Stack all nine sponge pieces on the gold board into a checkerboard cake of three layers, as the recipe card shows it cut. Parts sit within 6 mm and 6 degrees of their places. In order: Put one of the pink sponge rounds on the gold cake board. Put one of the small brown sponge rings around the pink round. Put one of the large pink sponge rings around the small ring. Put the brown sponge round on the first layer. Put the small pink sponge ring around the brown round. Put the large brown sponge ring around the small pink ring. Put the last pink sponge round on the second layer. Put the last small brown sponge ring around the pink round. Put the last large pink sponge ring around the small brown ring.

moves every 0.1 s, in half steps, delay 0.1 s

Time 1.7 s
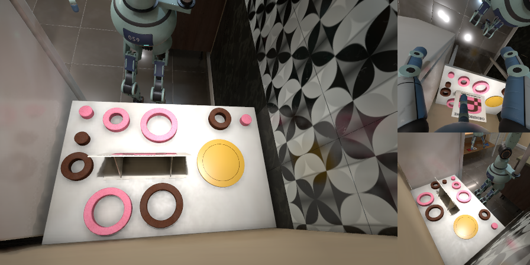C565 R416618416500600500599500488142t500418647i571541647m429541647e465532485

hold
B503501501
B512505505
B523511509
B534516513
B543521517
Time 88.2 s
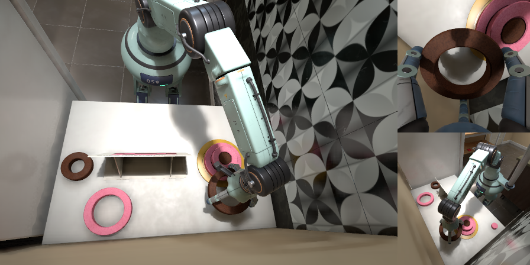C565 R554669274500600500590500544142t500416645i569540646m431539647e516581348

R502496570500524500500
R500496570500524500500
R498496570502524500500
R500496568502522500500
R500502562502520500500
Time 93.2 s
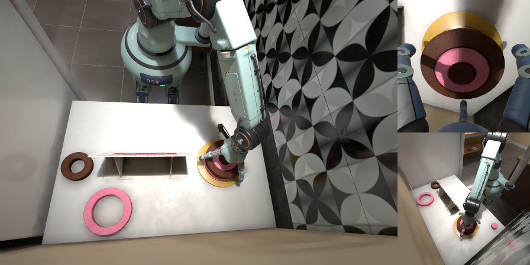C565 R555685305500600500600500505142t500405638i582548638m417547638e517566359

R498472500
R500466502
R502460504t500504503i497498503m504499503
R508460512t500504502i496497502m504498502
R515464524t500505503i496497503m504498503
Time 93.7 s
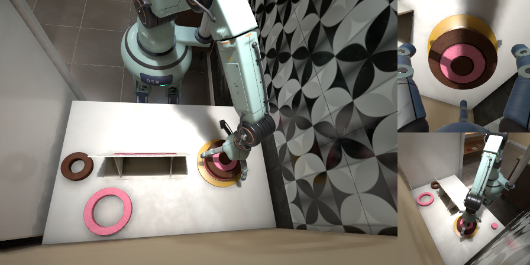C565 R555676306500600500600500505142t500406639i582548639m418547639e515562362

R521476535t500501500i499499501m501499501
R523484541t500503502i496497503m504498503
R525494545i498498502m503498502
R525498547t500508505i496498503m504498503
R525500549t500504502i497499502m503498502
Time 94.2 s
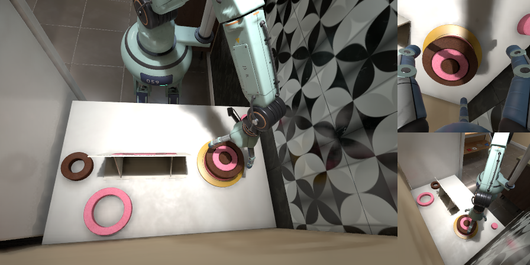C565 R561670315500600499600500505142t500411642i576544643m423544643e515556369

R525500549t500507503i492496503m508495503
R525502549t500499499i497498501m503498501
R525502547t500504502i492495504m507496504
R525502545t500505501i494496501m506497501
R525502545t500502501i495497502m505497502
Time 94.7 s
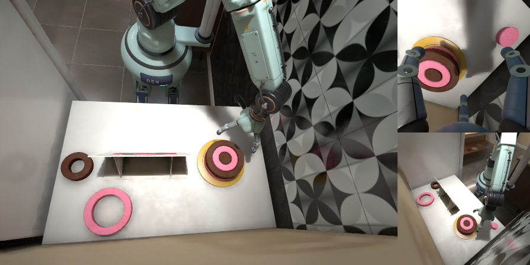C565 R568671328500600499600500505142t500417645i570540646m430540646e518554374

R525502545t500503502i491495502m510495502
R527502547t500508500i497499499m503499499
R527502547t500512500
R527504545t500510499i496498498m504497498
R527510545t500507499i498498499m502498499
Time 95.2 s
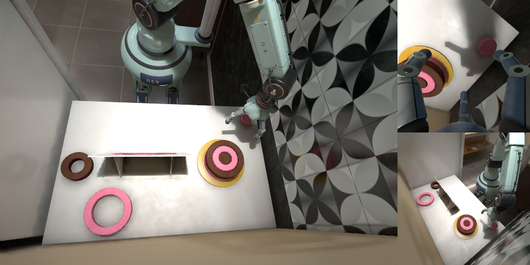C565 R575671341500600499600500505126t500429647i561536647m439536647e521552379

R527516543t500505500i496497500m504497500
R527522539t500505500i496497500m504497500
R527528533t500505500i495497500m505497500
R523534525t500506500i495498500m504498500
R519536519t500505500i495498500m505498500
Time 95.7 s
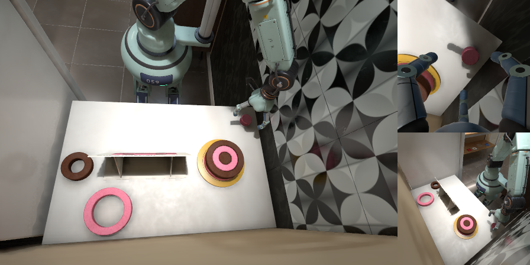C565 R583676352499600499600501505109t500438647i555531647m445531647e527554382

R512534510t500505500i495497500m505498500
R504528504t500505500i496497500m505497500
R500520500t500506500i495497500m504497500
R500514500t500499500i495497500m504497500
Rt500499500m504498500
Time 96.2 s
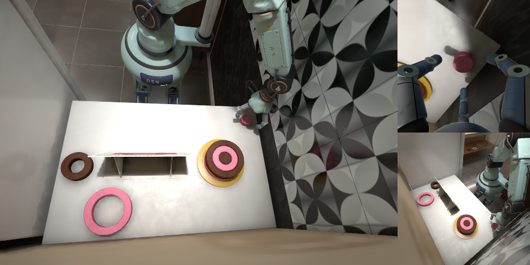C565 R585684355500600500600500505095t500446647i549528646m451528646e532558381

Rt500501500
Rm502499500
Rt500501500i498499500m502499500
Rt500503500m502499500
R500502500t500504500i495497500m505497500
R500504500i498499500m502499500
R500508500t500503500i495497500m504497500
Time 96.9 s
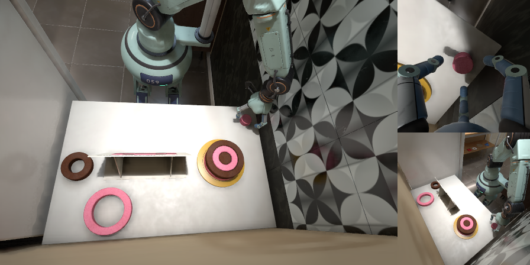C565 R585685355500600500600500505085t500449647i543525646m457525646e532559380

R500512500t500502500i499500500m501499500
R500516500t500504500i495497500m505497500
R500520500t500501500i499500500m501500500
R500522498t500504499i495497499m505497499
R500522498t500501500i501501500m499501500
